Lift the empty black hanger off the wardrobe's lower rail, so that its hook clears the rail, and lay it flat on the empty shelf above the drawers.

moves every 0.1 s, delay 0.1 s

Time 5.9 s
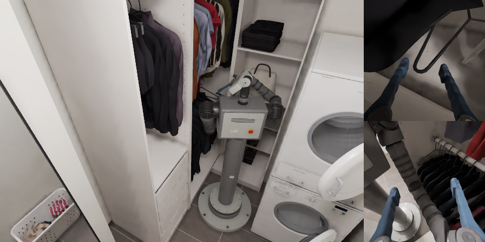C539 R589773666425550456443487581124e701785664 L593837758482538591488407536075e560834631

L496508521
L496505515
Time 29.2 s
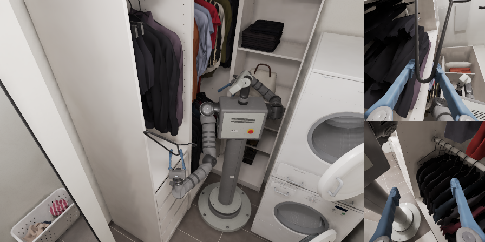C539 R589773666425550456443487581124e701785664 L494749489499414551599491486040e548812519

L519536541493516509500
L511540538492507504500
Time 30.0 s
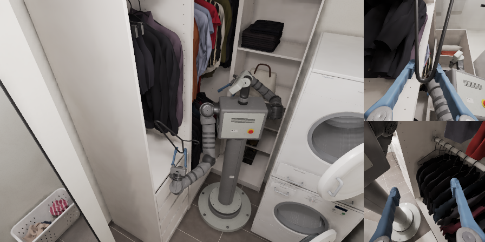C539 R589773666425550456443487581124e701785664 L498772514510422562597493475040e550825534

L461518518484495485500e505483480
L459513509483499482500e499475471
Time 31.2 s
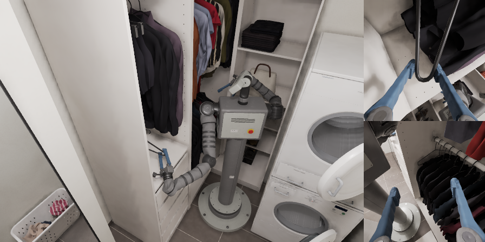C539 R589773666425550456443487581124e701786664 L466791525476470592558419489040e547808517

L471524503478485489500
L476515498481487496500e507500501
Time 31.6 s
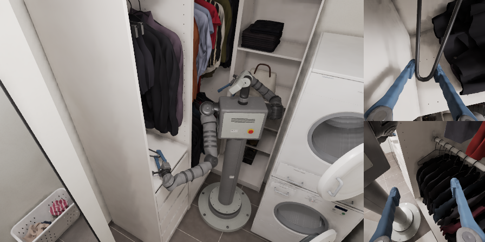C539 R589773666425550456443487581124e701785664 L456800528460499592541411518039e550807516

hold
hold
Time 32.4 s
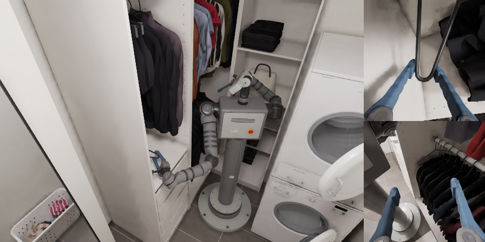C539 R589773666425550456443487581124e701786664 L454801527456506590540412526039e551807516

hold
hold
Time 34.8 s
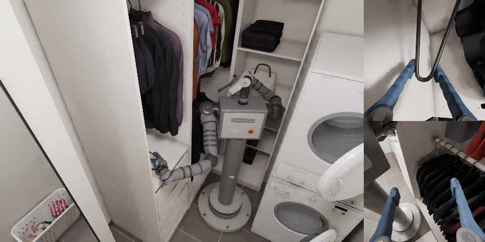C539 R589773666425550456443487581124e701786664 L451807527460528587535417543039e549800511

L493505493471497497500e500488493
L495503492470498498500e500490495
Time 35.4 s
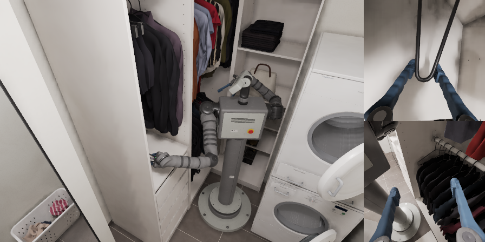C539 R589773666425550456443487581124e701785664 L448810524459567562530445578039e549795509

L503507492470506502500e503493497
L500512491472509502490e499495497
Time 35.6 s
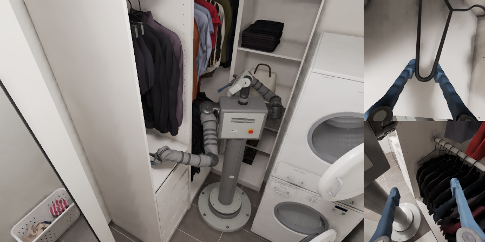C539 R589773666425550456443487581124e701785664 L449810522458579545532466588039e550795509

L497517491475512501500e496495497
L494521491478513499500e495494497
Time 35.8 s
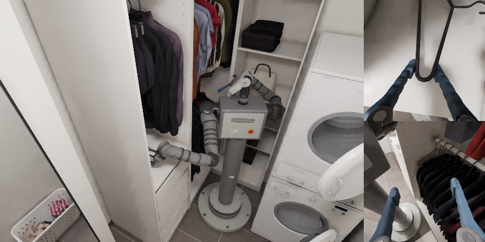C539 R589773666425550456443487581124e701785664 L449812521459585533536482591038e550794508

L494521492482512499500
L495518493486510499500
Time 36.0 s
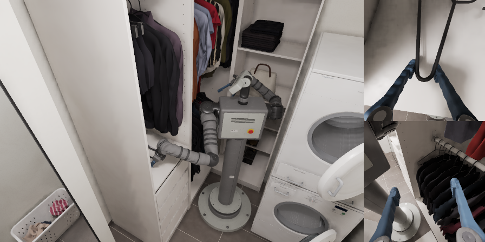C539 R589773666425550456443487581124e701785664 L448815519461589524543494590038e549793508

L496512495491507499500
L497508497494504499500
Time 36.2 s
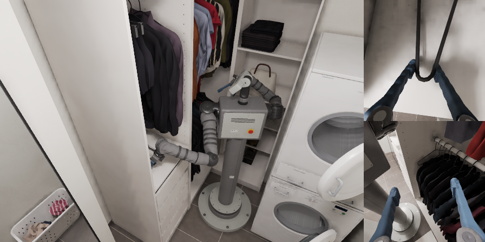C539 R589773666425550456443487581124e701785664 L447819518463591518549502587038e548792507

hold
L500502499498501500500
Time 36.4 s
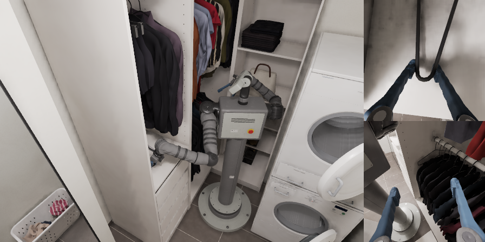C539 R589773666425550456443487581124e701786664 L447821517464592516552506585038e548791507

hold
hold
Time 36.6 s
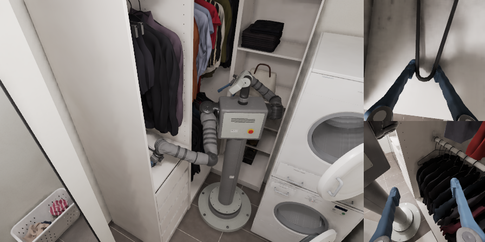C539 R589773666425550456443487581124e701786664 L447821517464592514552507585038e548791507

hold
L500500500500500500540
L500500500500500500540
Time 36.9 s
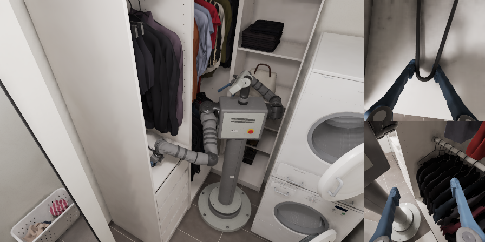C539 R589773666425550456443487581124e701786664 L447821517464592514552507585037e548791507

L500500500500500500540
L500500500500500500540
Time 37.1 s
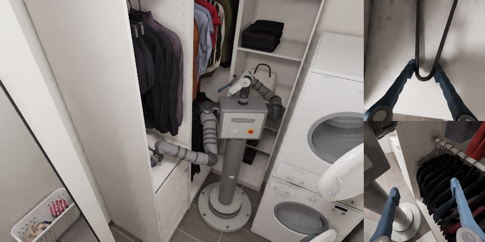C539 R589773666425550456443487581124e701786664 L447821517464592514552507585041e548791507

L500500500500500500521
hold
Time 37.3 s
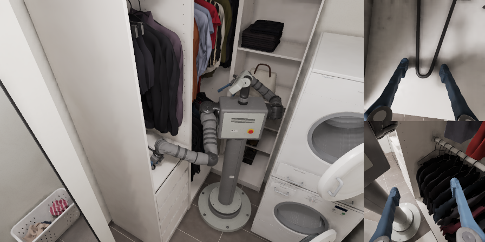C539 R589773666425550456443487581124e701786664 L447821517464592514552507585078e548791507

hold
hold
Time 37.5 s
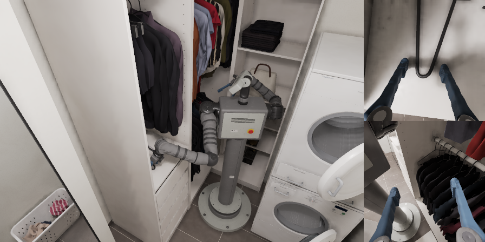C539 R589773666425550456443487581124e701786664 L447821517464592514552507585078e548791507

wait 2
L500499501501500501500
L498494503504501503500
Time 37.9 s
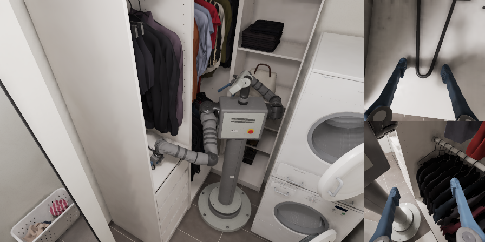C539 R589773666425550456443487581124e701786664 L447821517464592514552507585085e548791507

L497487506507502507500
L494476510512504513500
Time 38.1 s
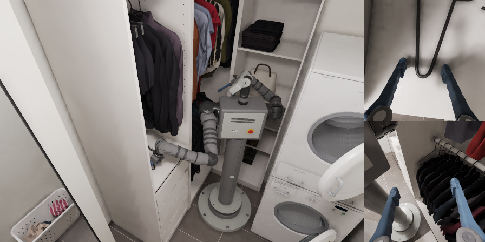C539 R589773666425550456443487581124e701786664 L447821517463592516553507585085e548791507

L492467513517505518500e506525513
L492458515521506522500e504530517
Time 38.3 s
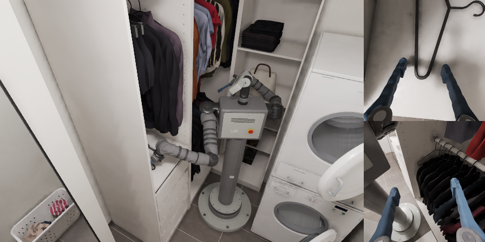C539 R589773666425550456443487581124e701786664 L446817519458588522554505584085e549793508

L493453514522506523500e502532519
L498451512521505524500e501531519
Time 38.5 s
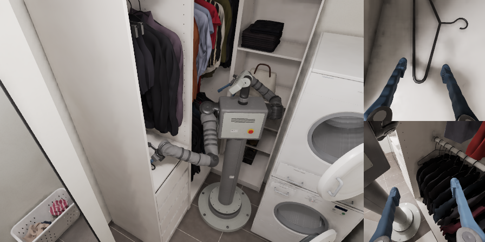C539 R589773666425550456443487581124e701786664 L444810521449579533556502583085e550798510

L501452510519504523500e501529519
L505457507516502520500e501525518
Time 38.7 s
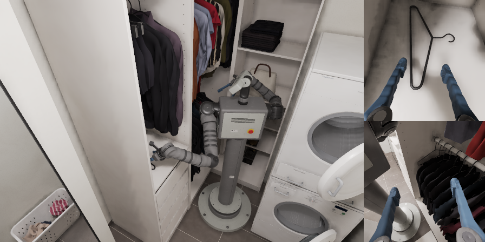C539 R589773666425550456443487581124e701786664 L443802524440567544559499581085e550803513

L507463504513501517500
L508471502509500512500
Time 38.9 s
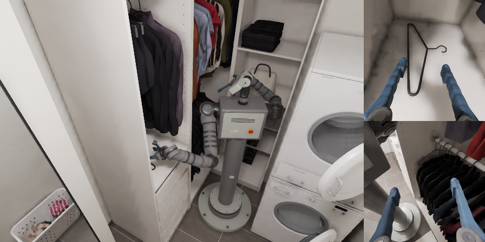C539 R589773666425550456443487581124e701786664 L444794525433554551560499580085e551808517

L507479501506499509500
L504488500
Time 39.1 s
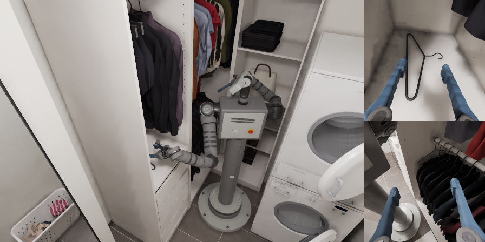C539 R589773666425550456443487581124e701786664 L445789525429545554560499580085e551810519

hold
hold
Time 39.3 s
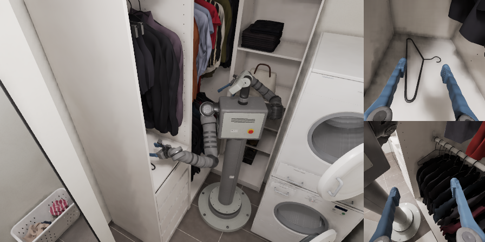C539 R589773666425550456443487581124e701786664 L446786525427541555560499580085e552812520

L500500500
hold
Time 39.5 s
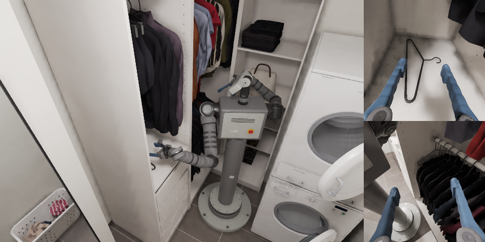C539 R589773666425550456443487581124e701786664 L447786525427540555560499580085e552812520

hold
hold
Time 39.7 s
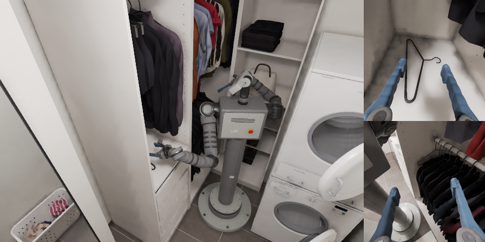C539 R589773666425550456443487581124e701786664 L447786525427540555560499580085e552812520

hold
hold
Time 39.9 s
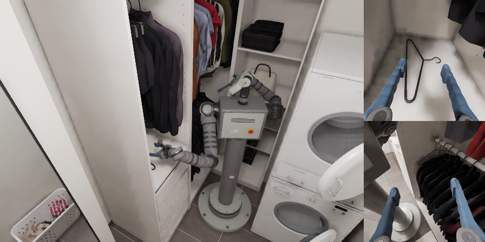C539 R589773666425550456443487581124e701786664 L447786525427540555560499580085e552812520

hold
hold
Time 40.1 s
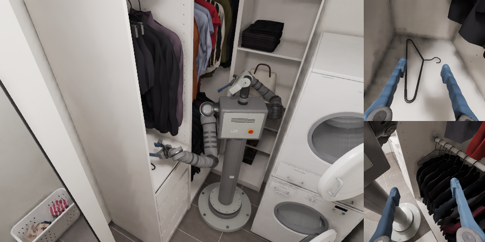C539 R589773666425550456443487581124e701786664 L447786525427540555560499580085e552812520

done
